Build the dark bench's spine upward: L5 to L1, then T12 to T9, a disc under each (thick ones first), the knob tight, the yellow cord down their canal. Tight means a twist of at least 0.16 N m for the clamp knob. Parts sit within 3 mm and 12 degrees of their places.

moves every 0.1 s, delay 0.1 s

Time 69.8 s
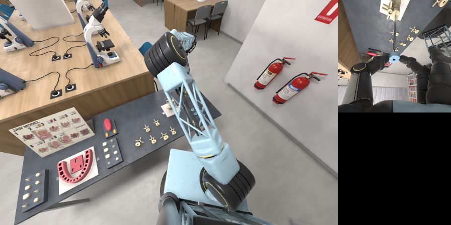C558 R507654421464585462573500432025t500474675i530595676m500522677r470596676e498562341

R500504500501502499500
R500506499
R500509499
R500509499
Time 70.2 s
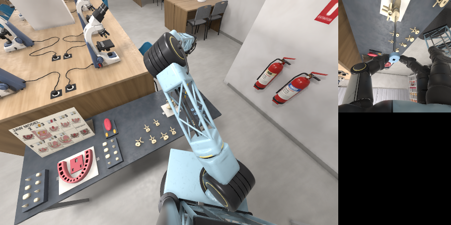C558 R507657420464586463572500431025t500474675i530595676m500522677r470596676e497562341

R501509499
R500509499
R500508500
R500506500
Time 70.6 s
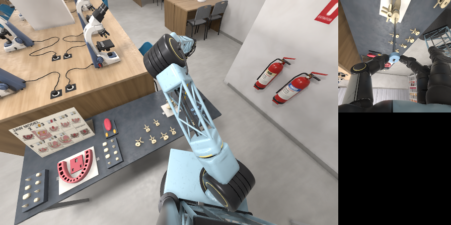C558 R507661420465586463572500431025t500474675i530595676m500522677r470596676e497563342

hold
R501501500
hold
hold
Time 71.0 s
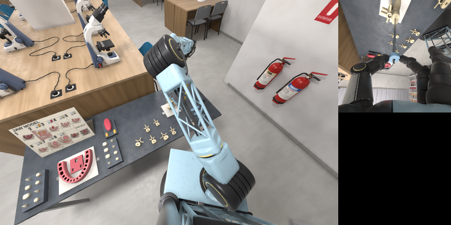C558 R507661420464586463572500431025t500474675i530595676m500522677r470596676e497564342

R500506501
R500514501e496510504
R501522501500499500500
R501528501501498499500t500513495i500499500m500484495r500499500
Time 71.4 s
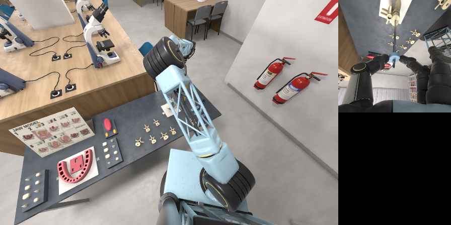C558 R507668420465586462573500432025t500474675i530595676m500522677r470596676e496567344

R501534501
R500537501e494520509
R500538500
R500539500
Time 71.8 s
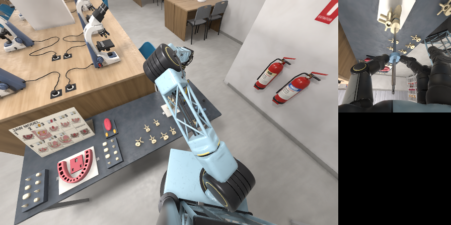C558 R507682421466586462574500432025t500475674i530594676m500523678r470595676e494575347

R501538500
R501537499e497521509
R502537499e496522509
R502537499e497522509
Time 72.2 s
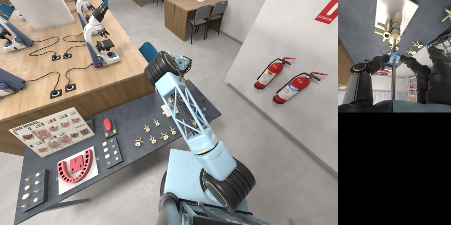C558 R507699420466586462574500432025t500475675i530594676m500523678r470595676e493584352

R501531499
R501524500
R501515500
R501509499
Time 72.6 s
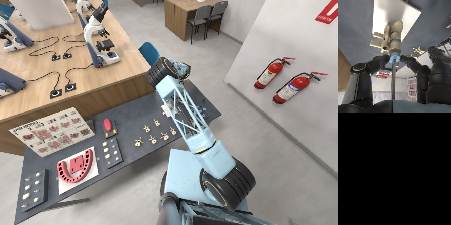C558 R507710420466586462574500432025t500474675i530594676m500522678r470595676e493590355

hold
R501500500
hold
hold
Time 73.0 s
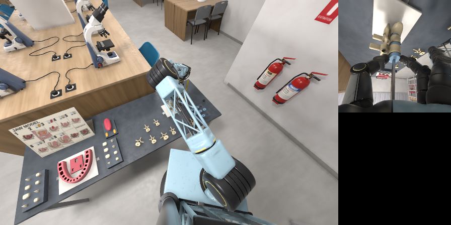C558 R507711420466586463574500432025t500474675i530594676m500522678r470595676e493591355

Rt500506498m500491497
Rt500499500m500499500
Rm500501500
R500499500
Rt500500499m500501500
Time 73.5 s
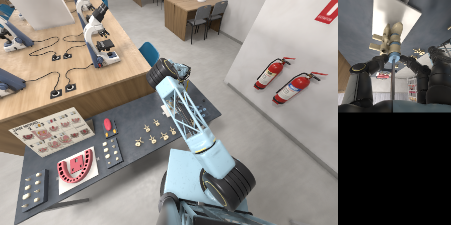C558 R507711420466586463574500432028t500472675i530594676m500524678r470595676e493591355

Rt500499500m500501500
Rt500495500i500502499m500505500r500502499
Rt500490501i500515492m500511500r500515492
Rt500488501i500517491m500512500r500520489
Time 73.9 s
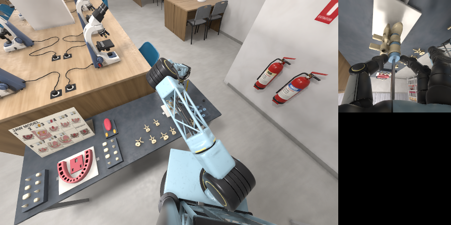C558 R507711420466586463574500432037t500468675i530598675m500528678r470599674e493591355

Rt500492501i500517490r500520488
Rt500496500i500515489r500515489
R501499500t500499500i500513490r500510492
R503495503t500496500i500510492m500504500r500507494
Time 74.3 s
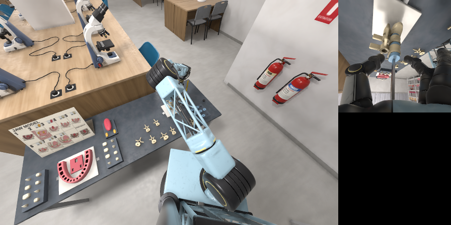C558 R507711420466586463574500432053t500461676i530619662m500537678r470620661e493591355

R506491506t500496500m500505500
R508488508500499500500m500504500
R508487508499498500500
R504484507499496501500i500501499e504500502
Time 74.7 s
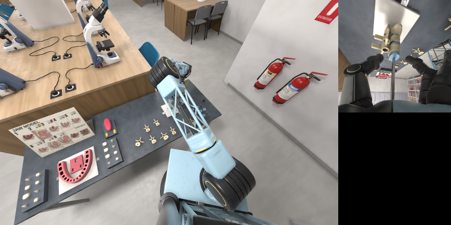C558 R510707423466586462574500433060t500457676i530624658m500541678r470624658e495589356

R499481505500494501500
R495477501499491500500
R495473499499488500500
R494466496499485500500
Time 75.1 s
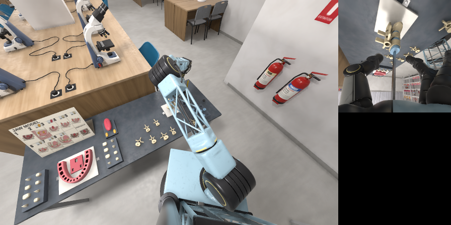C558 R509696424471586457583499444061t500457676i530625657m500541678r470624657e495587355

R491459491500483500500e492481487
R490456485501482500500e486477480
R490457479501481499500
R490462471502482498500
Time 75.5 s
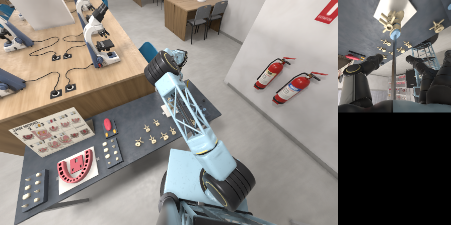C558 R505678418484587453595500467061t500457676i530625657m500541678r470624657e491576346

R488469463504482498500
R487481454505483498500e474465451
R486495449504484498500e474470449
R485510450504485498500e476478454
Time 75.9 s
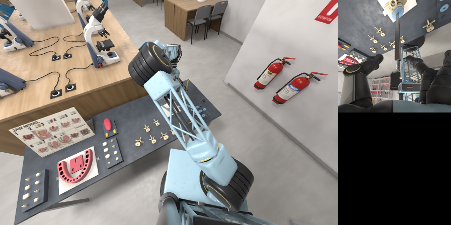C558 R500670400497590457600500492061t500457676i530625657m500541678r470624657e481561326

R485521453503485499500e478486461
R485529457501485499500
R486533460500486499500
R487536462500486499500
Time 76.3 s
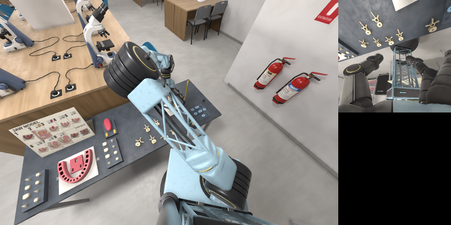C558 R495679383505591460599499511061t500457676i530625657m500541678r470624657e473557312

R487538463499486499500e480509481
R489540465499486498500e479515484
R491543467498486498500e480517488
R494543469498486499500e481519491
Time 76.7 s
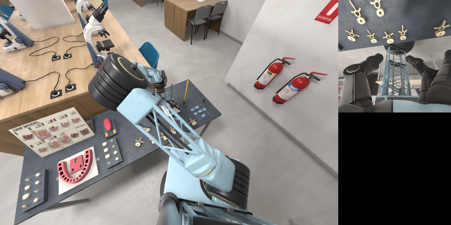C558 R490699366517590460594498534061t500457676i530625657m500541678r470624657e464562305

R496544470498485499500
R499544470497485498500
R500544470497486498500
R503544471498487498500e481526492
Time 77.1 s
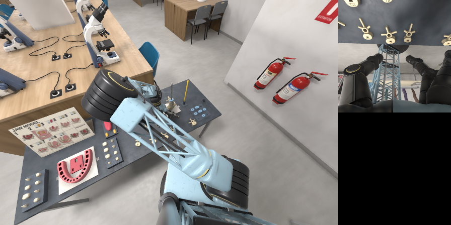C558 R489716354527588461585498552061t500457676i530625657m500541678r470624657e457572303

R505543472498487498500e481528492
R505537477498489498500e485525495
R504530484499492499500e489520497
R503520491500495500500e493514498
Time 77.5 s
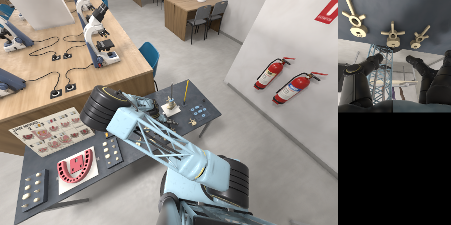C558 R491733343536586463574497567061t500457676i530625657m500541678r470624657e450583301

R502512495500498500500
R501505498
hold
hold
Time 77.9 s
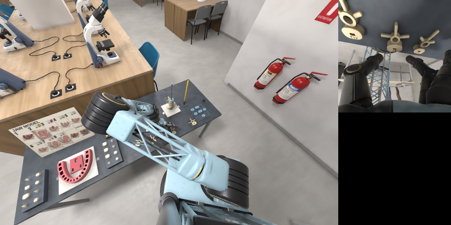C558 R492738341537585464572497569061t500457676i530625657m500541678r470624657e449585301

hold
hold
R500508500
R500517500
R501521500
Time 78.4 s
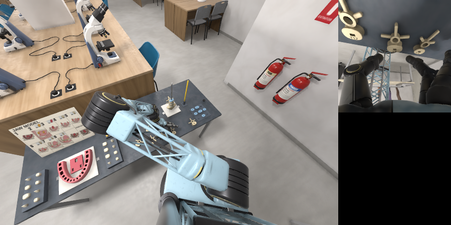C558 R492740342537586464572497569061t500457676i530625657m500541678r470624657e448588302

R501520500
R500514500
R500509500
R500504500
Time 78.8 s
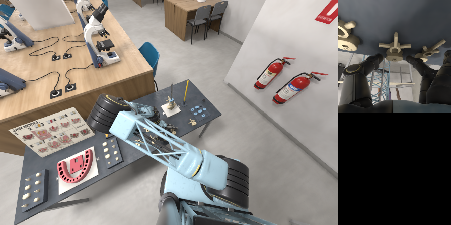C558 R492748341537585464572497569061t500457676i530625657m500541678r470624657e448593304

hold
hold
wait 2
R500499500t500503500m500497500
R500498500t500507500m500493500
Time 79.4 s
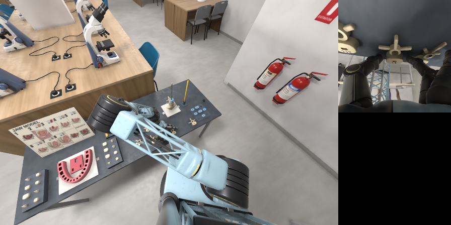C558 R492748342537586464572497569059t500458676i530625657m500540678r470624657e448593305

Rt500510500m500490500
Rt500512500m500489500
R500500500500499500500t500502500i500499501m500496500
R500499500t500506499i500496504m500490498r500496503
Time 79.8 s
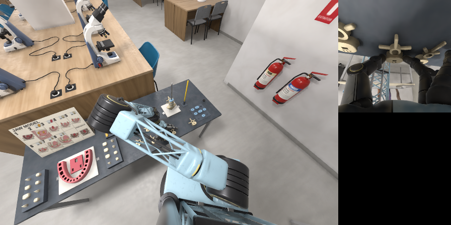C558 R492748342537586464572497569044t500466676i530625657m500533678r470624657e447593304

R500496500t500510497i500493506m500482494r500493506
R500492500t500513496i500493506m500480493r500493506
R500484500t500515496i500492506m500479494r500492506e501489493
R500477500i500492506m500480494r500492506e502484491
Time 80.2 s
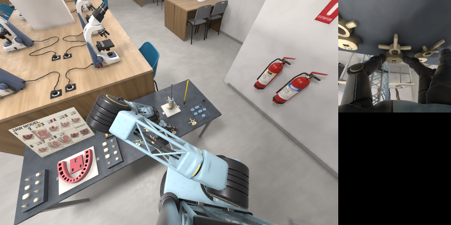C558 R492744341538586464572497570041t500466676i530617663m500530677r470617664e448590303

R500473500i500492506r500492506e503481490
R500474500i500492505r500492505
R500481500i500492505r500492505
R500489501i500492505
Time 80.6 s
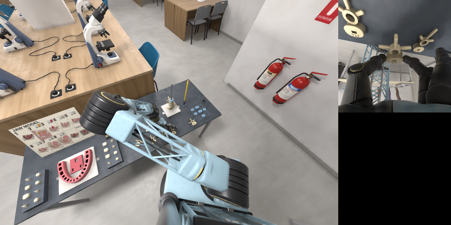C558 R492734342537586465572497570041t500466676i530607670m500531678r470606671e449582299

R500496501i500492505r500494503
R500498500
Rr500495502
Ri500499500r500495502
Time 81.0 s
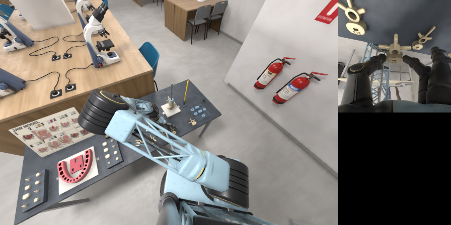C558 R492733342538586464572497570041t500466676i530599675m500531678r470597675e450581299

Rr500495502
hold
R501499501i500497501
R503491506500501500500
R504481513500502500500
R506472520501502501500i500498501
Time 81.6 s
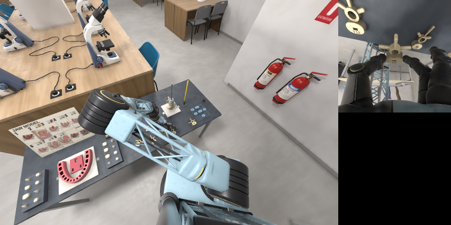C558 R492730343537586464573497569041t500466676i530597676m500531678r470595676e451579300

R507466525501503501500e512481505
R507460528500503501500e513481505
R508458531500503500500
R509458532501504500500
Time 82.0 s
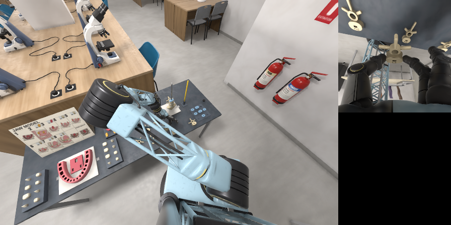C558 R495712356534587464576498565041t500466676i530595676m500531678r470595676e457570302

R509458531501504500500
R510456530500503501500
R510455530500503501500e516483508
R511457528500504500500e514487507
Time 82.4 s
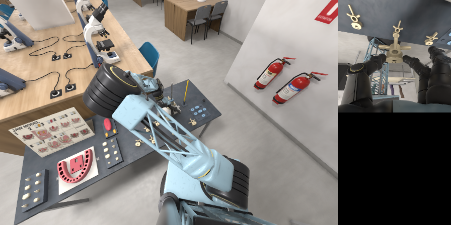C558 R499696368531587463579498562041t500466676i530595676m500531678r470595676e465561305

R509458527500504500500e514488507
R508457529500503500500
R508456531501503501500
R509457531501503501500
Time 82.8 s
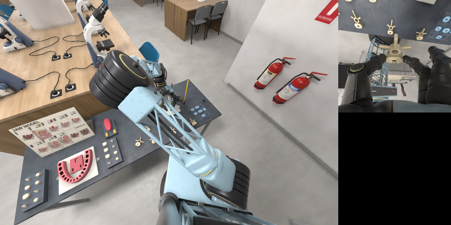C558 R503675382528588462582498557041t500466676i530595676m500531678r470595676e472555309

R509457530500503500500
R509459530500503500500e513497514
R508461532500503500500e512500516
R506464536500503500500e513505522
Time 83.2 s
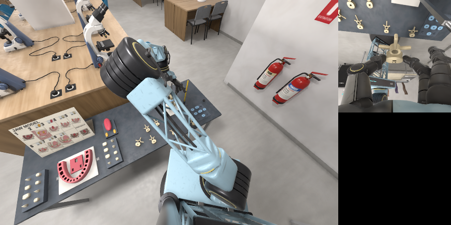C558 R506657396526589462585498553041t500466676i530595676m500531678r470595676e478553315

R504468540500503500500e513511528
R500480545498503500500e512522537
R496492547497502499500e512532543
R495507538497501499500e509533538
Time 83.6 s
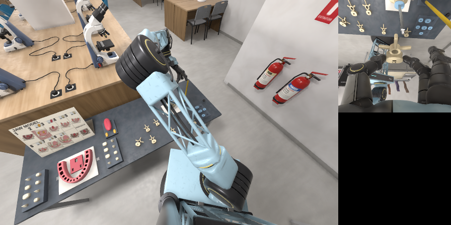C558 R506646414525588459587498550041t500466676i530595676m500531678r470595676e484561329

R496515523497501499500
R497513510
R499508504
R499503501
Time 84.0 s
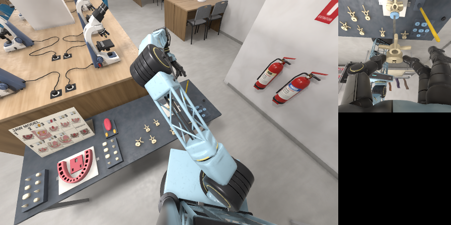C558 R505651421526586457587498549041t500466676i530595676m500531678r470595676e485569337

hold
hold
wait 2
R500500499
R499501499501500500500
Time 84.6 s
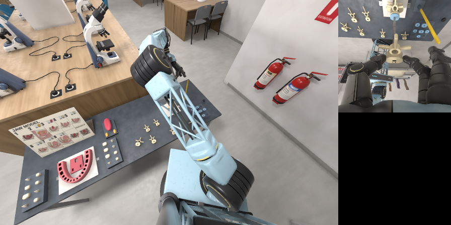C558 R505651421526586457587498549041t500466676i530595676m500531678r470595676e485569337

R499502499
R500502499
R500505500
R500508500
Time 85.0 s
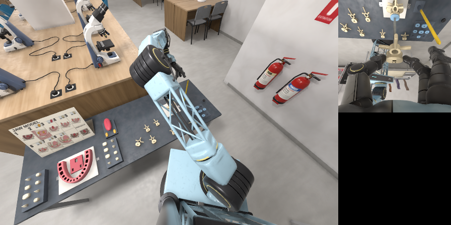C558 R504653421526587458587498549041t500466676i530595676m500531678r470595676e484569337

R500509499
R501508499
R500508500
R500509500
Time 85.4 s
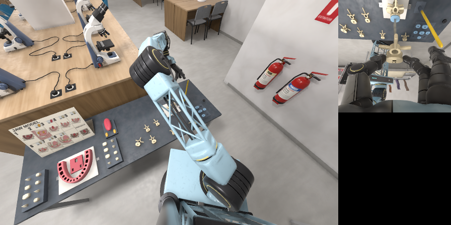C558 R504656420526587458587498549041t500466676i530595676m500531678r470595676e484570337

R501506500
R501503499
hold
hold
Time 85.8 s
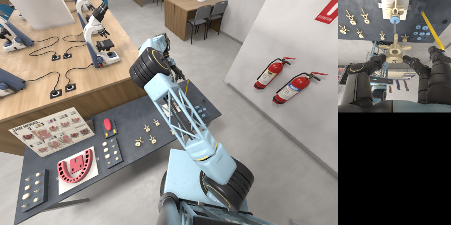C558 R504659420526587458587498549041t500466676i530595676m500531678r470595676e483571337

hold
R501505500
R501512500
R500521500
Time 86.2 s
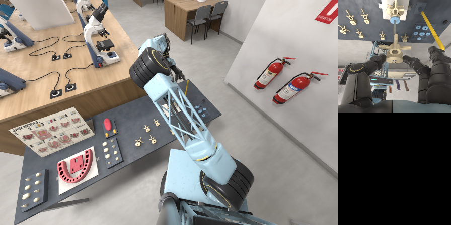C558 R504660421526587458587498549041t500466676i530595676m500531678r470595676e483572338

R500527499e493514504
R499532499
R499535499500500500500
R500535499
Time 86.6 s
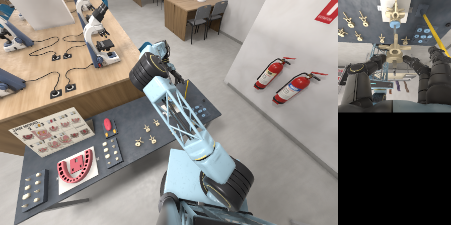C558 R504674420526587457587498549041t500467676i530595676m500531678r470595676e481579340

R500536500
R501536500
R501537500e495521507
R501536500
